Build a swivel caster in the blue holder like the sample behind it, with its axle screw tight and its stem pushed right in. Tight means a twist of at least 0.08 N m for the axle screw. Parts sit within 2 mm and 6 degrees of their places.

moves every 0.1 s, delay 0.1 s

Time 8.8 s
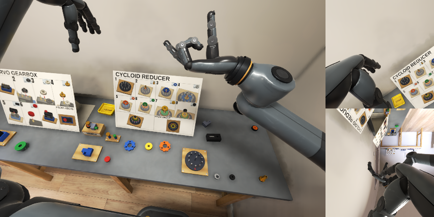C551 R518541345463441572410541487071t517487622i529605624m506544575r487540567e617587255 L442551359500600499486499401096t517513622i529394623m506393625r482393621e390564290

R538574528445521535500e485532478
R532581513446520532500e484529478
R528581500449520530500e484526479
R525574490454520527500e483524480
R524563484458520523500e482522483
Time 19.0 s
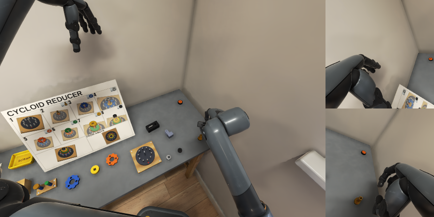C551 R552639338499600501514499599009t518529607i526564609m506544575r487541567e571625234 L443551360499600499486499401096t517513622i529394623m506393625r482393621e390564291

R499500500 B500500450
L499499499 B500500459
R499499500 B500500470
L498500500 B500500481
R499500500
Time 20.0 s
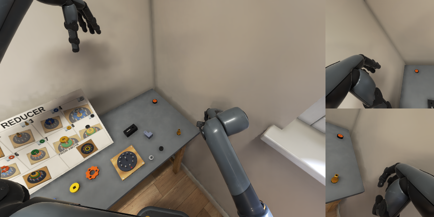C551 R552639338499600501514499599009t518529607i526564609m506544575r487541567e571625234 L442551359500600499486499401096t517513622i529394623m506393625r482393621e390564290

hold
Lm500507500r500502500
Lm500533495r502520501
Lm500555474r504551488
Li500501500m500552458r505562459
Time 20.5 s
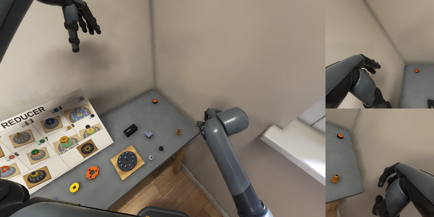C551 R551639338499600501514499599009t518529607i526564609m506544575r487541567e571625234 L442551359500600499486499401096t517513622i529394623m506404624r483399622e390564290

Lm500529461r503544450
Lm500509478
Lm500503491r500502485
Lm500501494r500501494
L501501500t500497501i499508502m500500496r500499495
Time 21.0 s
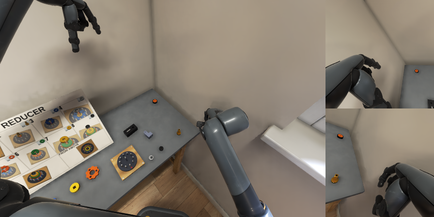C551 R551639338499600501514499599009t518529607i526564609m506544575r487541567e571625234 L442551359500600499486499401071t517513622i529395624m506456580r487461573e390564290

L504509504t500492502i499513502e497498496
L509519508t500489501i499515498e494496493
L515534513500499500500t500489501i499511495e497505495
L520547518t500490497i499510489
L524552522t500489491i499511486
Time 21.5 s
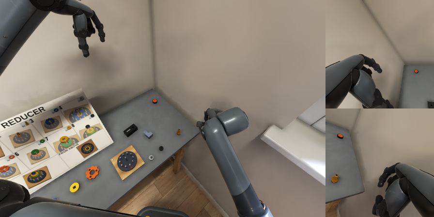C551 R551639338499600501514499599009t518529607i526564609m506544575r487541567e571625235 L446559363499600499487499401051t517502624i527412623m506456575r487460567e389564289

L526554523500499500500t500487486i500504494
L525554523t500490487i500503495
L524554523501499500500t500494500i500505498m500500499r500500499e519528509
L525554524t500502501i500501497m500499500r500501500
L526555525501499499500t500498499i500501500m500500499r500501500
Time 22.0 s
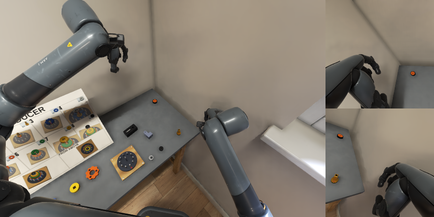C551 R551639338499600501514499599009t518529607i526564609m506544575r487541567e571625234 L459588375499600498488498401029t517485610i527423610m506456575r487460567e396576293

L526554525t501488493i500508497m500500498r500500498
L526554524501499500500t500498496i500500499m500501500r500499500
L525555524t500498499i500503498m500501500r500499500
L524555523501499500500t500506500i501495501m500500502r500500501
L524556523r500500501
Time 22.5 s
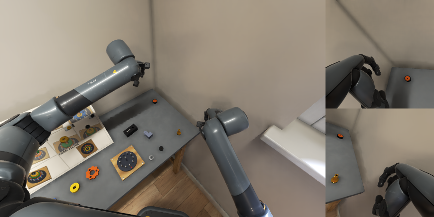C551 R551639338499600501514499599009t518529607i526564609m506544575r487541567e571625234 L471614387499600498489498401022t518480608i526427608m506456574r487460566e409588299

L524555523t500503499
L521549519501499499500
L517544514
L511538510e520507503
L506533507e514505501
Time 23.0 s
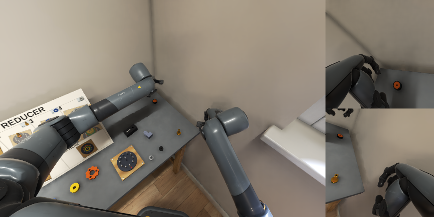C551 R551639338499600501514499599009t518529607i526564609m506544575r487541567e571625234 L484645398500600498490498400028t518484608i527423609m506456575r487460567e426595303

L502524504
L501516502
L501507500
L500502500
hold
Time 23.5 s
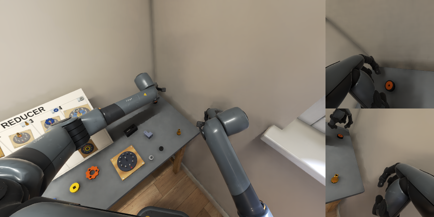C551 R551639338499600501514499599009t518529607i526564609m506544575r487541567e571625234 L486656400500600499491499400028t517484608i527423609m506456575r487460567e431597303

hold
L501507503
L502515506
L502521506
L501522505
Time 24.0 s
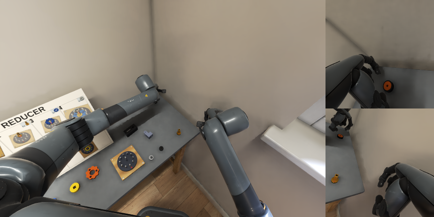C551 R551639338499600501514499599009t518529607i526564609m506544575r487541567e571625234 L486660402500600499491499400028t517484608i527423609m506456575r487460567e433597303

L501520503
L500517501
L500513500
L500509500
L500505500
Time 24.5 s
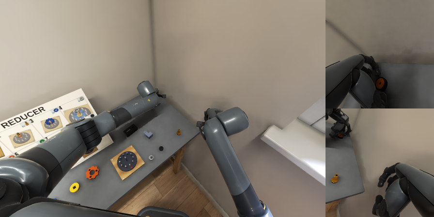C551 R551639338499600501514499599009t518529607i526564609m506544575r487541567e571625234 L487670403500600499490499400028t517484608i527423609m506456575r487460567e440599303

hold
hold
hold
L499500500501499501500t500494500i500505500
Lt500489500i499511500
L500501499500500500500t500497500i500502500m500500499
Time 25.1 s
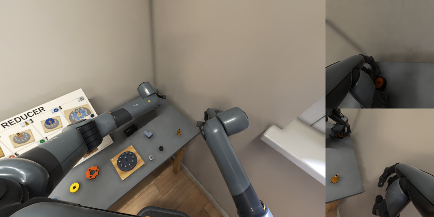C551 R551639338499600501514499599009t518529607i526564609m506544575r487541567e571625234 L487670403500600499491499400028t517484608i527423609m506456575r487460567e440599303

Lt500492498i499507497m500500497r500500498
L500500500t500501500i500503500m500500499r500501500
Lt500499500m500500501
L500498500t500501500i500501500m500500501
L500496500t501491497i499509496m500500498r500499498
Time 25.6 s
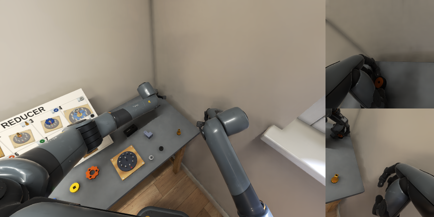C551 R551639338499600501514499599009t518529607i526564609m506544575r487541567e571625234 L486671403499600500491499400015t517477607i526433608m506456574r487460566e440599303

L500495500t502482494i499515492m500500497r500500497
L499493500t502481493i499516491m500500497r500500497
L499483500t503480493i499519491m500500497r500500497
L500472500m500500497r500500497
L501471500t504483493i499518491m500500497r500500497
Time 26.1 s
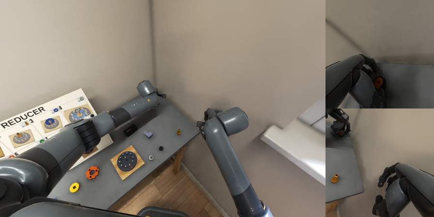C551 R551639338499600501514499599009t518529607i526564609m506544575r487541567e571625234 L486667403499600500491500400012t516474607i526434608m506456571r487460563e438599303

L500478500t504485494i499516492m500500497r500500497e491493504
L501488500t503487495i499513493m500500497r500500497
L500496500t503490496i499512494m500500497
Lt502491497i499510495m500500497r500499498
Lt502492497i499509495
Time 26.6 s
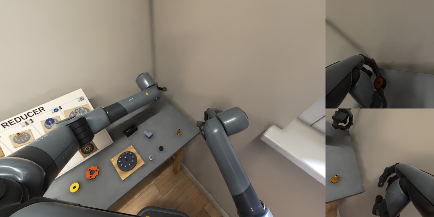C551 R551639338499600501514499599009t518529607i526564609m506544575r487541567e571625234 L486657403499600500491500400012t516474607i526434609m506456566r487460558e434596304

Lt502493498i499508496m500499498
Rt499497504i500504506 Lr500499499
Rt499486513i501517515
Rt499474516i502532515
Rt500464510i503532508
Ri502523500
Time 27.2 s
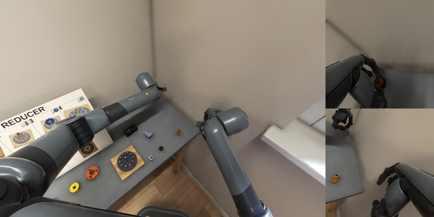C551 R551639338499600501514499599022t517521616i526576621m506544575r487541567e571625234 L486657403499600499491499400013t517474607i526434609m506455563r487458557e434596304

hold
Rt500494498
Rt500497499
hold
Lt502494498r500499500
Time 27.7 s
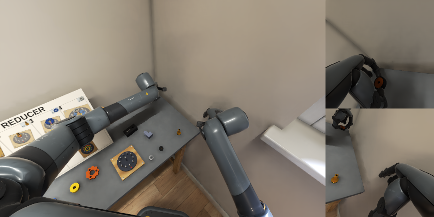C551 R551639338499600501514499599071t516487622i529605624m506544575r487541567e571625234 L486657403499600500491499400013t517474607i526434609m506455563r487458557e434596304

hold
R499500500t501509502i500498501
R490502502498497504500t500514502i499493501
R478505505496492508500t500517501i499489501 Lt501495498
R462508510493486514500t500512500i499489500e505496521
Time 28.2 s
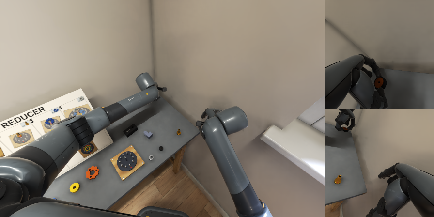C551 R548640339495600499511502599058t517497624i528599626m506544575r487541567e570625235 L486657403499600500491499400013t517474608i526434609m506455563r486457557e434596304

R448510513490481520500t500511500i499492499e505494531
R440511514488479523500t500512500i499492499e504492536
R436511513488478524500t500511500i499489500e503490540
R435513514488478524500t500506500i499488500e499487543
R435515514488478524500i499488500e496482547
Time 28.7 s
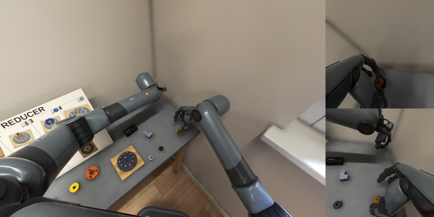C551 R521644344468591475475517595034t517514624i527585625m506544575r487541567e572622251 L486657403499600500491500400013t517474607i526434609m506455563r486457557e434596304

R441515513490481521500i500495500e497477546
R452517510492485517500i500496500e497476541
R470521504495492511500t500502500i500498500e496484526
R485525500498497506500t500499500i500499500e499492512
R493523497t500507499i499492499m500500499r500500499e501497504
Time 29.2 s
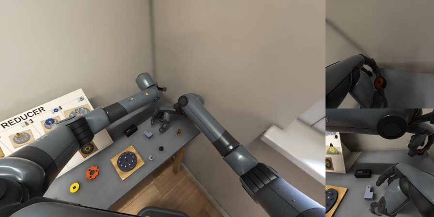C551 R493654348453571447441519579025t517517624i526574625m506544575r487541567e570612273 L486657403499600499491499400013t517474607i526434609m506455563r486457557e434596304

R497517497t500502500i500499500m500500501
R499508499t500506499i500495499m500501500
Rt500499500i500503500m500500501
R500501500r500500501
hold
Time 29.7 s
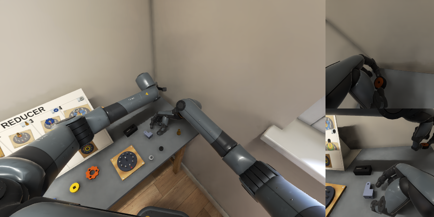C551 R491660347452570448441518579020t517521623i526571624m506544575r487541566e569611274 L486657403499600499491499400013t517474607i526434609m506455563r486457557e434596304

R499500499
R496503499
R492506499e498498504
R490509498501499500500e500496506
R490511496e498497504
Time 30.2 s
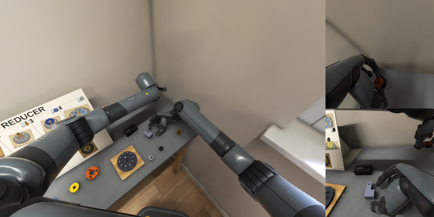C551 R489662347452570448441518579022t517519623i526572625m506544575r487541567e569611275 L486657403499600500491499400013t517474607i526434609m506455563r486457557e434596304

R492510495e496501500
R494506496
R498504498
hold
hold
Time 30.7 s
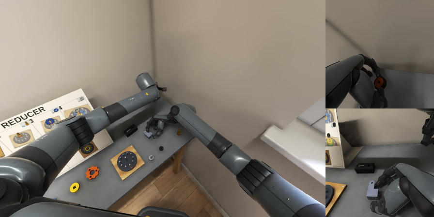C551 R486666345452571448440517578022t517519623i526572625m506544575r487541567e567611275 L486657403499600500491499400013t517474607i526434609m506455563r486457557e434596304

hold
Rt500505500i500496500
R500499499t500510500i499491500
Rt500511500i499489500
Rt500502500i500498500m500500499r500500499
R500500500t501513497i499487496m500500497r500500498
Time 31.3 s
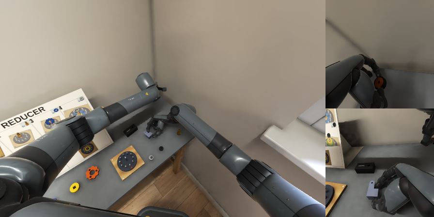C551 R486666345452571448440517578010t517528623i525565625m506544575r487541567e567611275 L486657403499600500491499400013t517474607i526434609m506455563r486457557e434596304

R500499500t500501500i500497500m500500499r500499500
R500495500t500499501i500500501m500500501r500500501
R500491500t501510497i499490496m500500499r500500499
R500486499504499497500t503525491i498477489m500500497r500500497
R499483498510498492500t504531486i498471484
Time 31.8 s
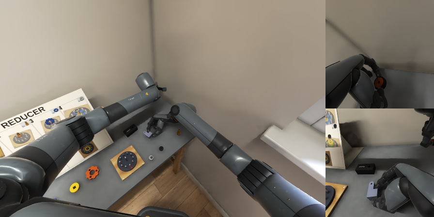C551 R486665345452571448440517578007t517529624i525562625m506544574r487540567e568611275 L486657403499600499491499400013t517474607i526434609m506455563r486457557e434596304

R498485496520497486500t506530486m500500497r500500497
R497489494529495480500t508530487i498472485m500500497r500500497
R496492492534494477500i498471484m500500497r500500497
R496494492536494476500t510528488i498472485m500500497r500500497
R496495492537494476500t510526489i498475487m500500497r500500497
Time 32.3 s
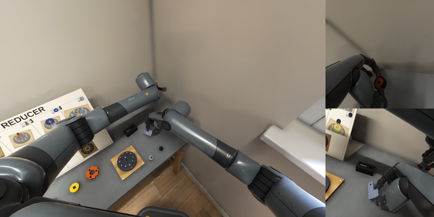C551 R486658344479596480438503578001t512533622i525559623m506544569r487540561e575612271 L486657403499600499491499400013t517474607i526434609m506455563r486457557e434596304

R496496492537494475500t510523491i498478489m500500497
R496497492537494475500t510521492i499479490m500500497r500501498
R496499492535494476500t509520492i498480491
R497504493530495479500i498481491m500501498r500501499
R499509495523496484500t507520492r500501499
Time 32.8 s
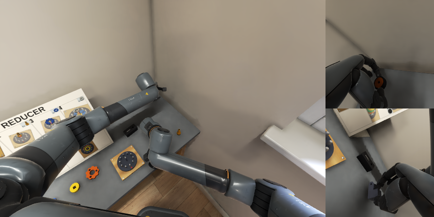C551 R486656342520587545426484566003t515532622i525559623m506544565r487541558e573616264 L486657403499600499491499400013t517474607i526434609m506455563r486457557e434596304

R500512497513498491500t507522492i499479491r500501499
R500511499505499497500t507525490i498477489r500501499
Rt507526489i498475487 Lt501495499i499508495
Ri498475488
Ri498476488
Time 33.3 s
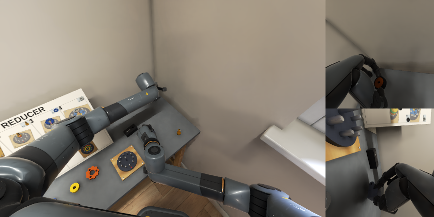C551 R486660341530571563421481559003t516532622i525560624m506545563r486542557e572618262 L486657403499600499491499400013t517474608i526434609m506455563r486457557e434596304

Lt501493498i499509495
Lt501492498i499510495
R501501501498500501500 Lt502491498
R501502501497500503500
R501503501495500506500
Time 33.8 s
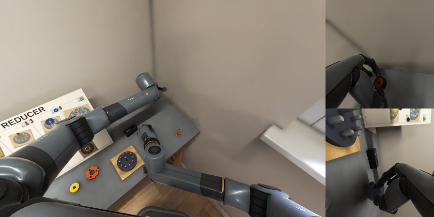C551 R486660342530572563422481559003t516532622i525560624m506545563r486542557e572618262 L486657403499600500491499400013t517475608i526435608m506455563r486457557e434596304

R501503501492500508500
R502504501491500509500e507498501
R502504501492500509500e507497501
R501503501494500507500e505498501
R500501500496500505500
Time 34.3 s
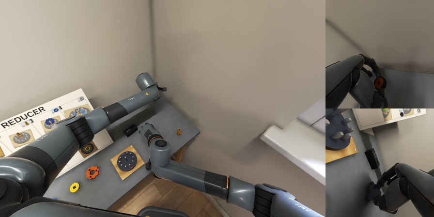C551 R486662342519583553424478562003t516532622i525560624m506545563r486542557e575617262 L486657403499600500491499400013t517475608i526435608m506455563r486457557e434596304

R501500500498500502500
hold
hold
hold
Rt504513496i499487495
Rt500501500i500499500
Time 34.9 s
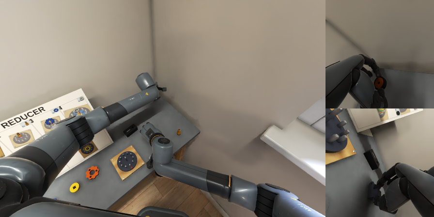C551 R486663342516586549425478563003t516532622i525560624m506545563r486542557e576617262 L486657403499600499491499400013t517475608i526435608m506455563r486457557e434596304

R500500500t500499500i500501500
Rt500499500i500501500
Rt500498500i500501500
Rt500498500i500502500
Rt501490500i501510500m500499504r500499504
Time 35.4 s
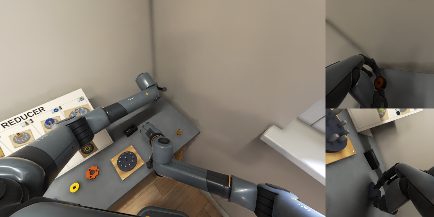C551 R486663342516586549425478563008t515529622i525562624m506545563r486542557e576617262 L486657403499600500491499400013t517475608i526435608m506455563r486457557e434596304

Rt501490501i501511501m500500506r500498506
Ri500508501m500501507r500498507
Rt501497501m500500506r500499505
Rm500499505r500500504
Rm500499504
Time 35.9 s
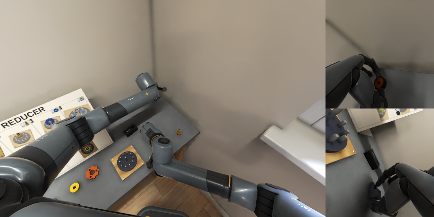C551 R486663342516586549425478563023t516519624i526573625m506544572r487540564e576617262 L486657403499600500491499400013t517475608i526435608m506455563r486457557e434596304

R500499500499500500500r500500502
R500497500498500501500
R501495502493500503500
R502493505483499507500
R503493507474498511500
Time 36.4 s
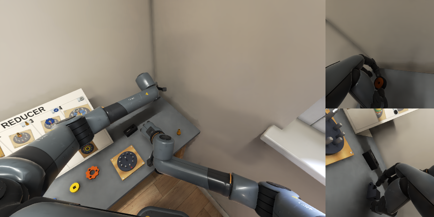C551 R486662342513590542426480564022t517519624i526573625m506544575r487540567e576616263 L486657403499600500491499400013t517475608i526435608m506455563r486457557e434596304

R504495508468498513500
R504497508465498515500e506478528
R503499507463498516500e500479528
R503502506463498516500e493480527
R503504507463497516500e482483526
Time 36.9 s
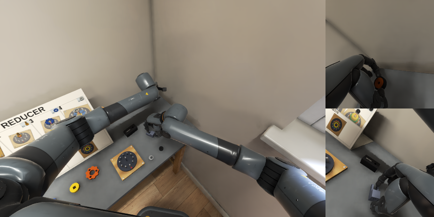C551 R487661344488598483426502567022t517519624i526573625m506544575r487540567e579606276 L486657403499600500491499400013t517475608i526435608m506455563r486457557e434596304

R503506506464498516500
R501507504470498513500
R500507502479499509500
R499506500489499505500
R500505500
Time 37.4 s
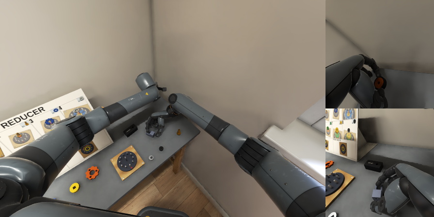C551 R488663344469571437421518559022t517519624i526573625m506544575r487540567e566599287 L486657403499600499491499400013t517475608i526435608m506455563r486457557e434596304

hold
R501501500
hold
hold
R500500501t500504500i500496500
R501500502500499500500t500509500i499490500
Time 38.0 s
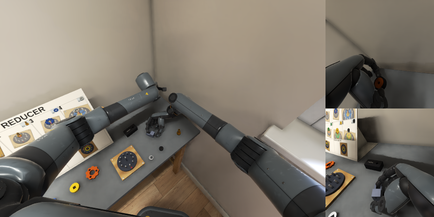C551 R487664345469570436421518558022t517520624i526573625m506544575r487540567e563599288 L486657403499600499491499400013t517475608i526435608m506455563r486457557e434596304

Rt500512500i499488500
Rt500509498i499491497m500500499r500500499
Rt502520494i499482493m500500497r500500497
R499499499t502521493i498481492
R499495499m500500497r500500497
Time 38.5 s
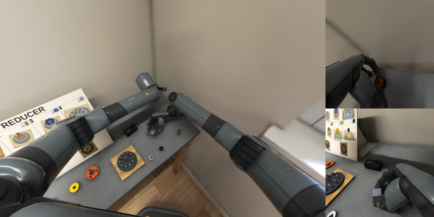C551 R488664345470570436420518557004t516532622i525561623m506544573r487540565e562598289 L486657403499600499491499400013t517475608i526435608m506455563r486457557e434596304

R500492500502500499500t504519494i498481493m500500497r500500497
R500490500509499497500t505520493i498480492m500500497r500500497
R500489498517498494500t506520493m500500497r500500497
R500491495526497491500i498482492m500500497r500500497
R499494493533496489500t506518494m500500497
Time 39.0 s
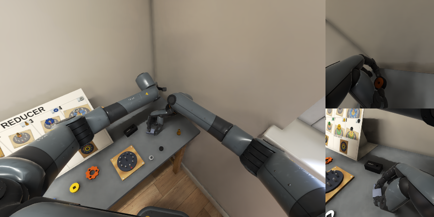C551 R488660345476583449420513559003t514532623i525560624m506544568r487540560e569600286 L486657403499600499491499400013t517475608i526435608m506455563r486457557e434596304

R498496492538496487500m500500497r500501498
R500500500500500500500t506520493i498481492m500500497r500501498
Rm500501498
Rt506520493m500501498r500501499
hold
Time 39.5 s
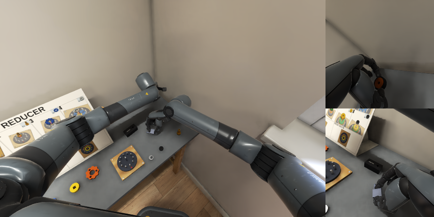C551 R488660345483592465419507559003t515532623i525560624m506544564r487541557e576601283 L486657403499600499491499400013t517475608i526435608m506455563r486457557e434596304

hold
hold
Re496505496
Rt506519494i498482493r500501499e490514490 Lt501491497i499509496
Re484520485
Re481520484
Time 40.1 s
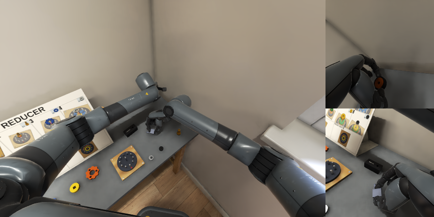C551 R488660345482592464419507558004t515532623i525560624m506545563r486542557e574604281 L486657403499600499491499400013t517475608i526435608m506455563r486457557e434596304

Re481516485
Rt506517494i499483493
Rt506516495i499484494
Rt505515495i499485494
hold
